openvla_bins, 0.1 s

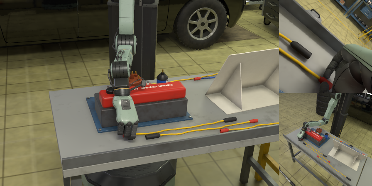R -46 171 1491, -10 86 51, 26 52 -82, 4, tips 22 37 129, 25 66 131, 8 53 77, -13 51 69. Base. Camera 843, 2 -89 -46

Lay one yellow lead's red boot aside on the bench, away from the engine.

125 127 127 128 128 128 1 128 128 128 128 128 128 128 129 127 128 129 127 128 128 128
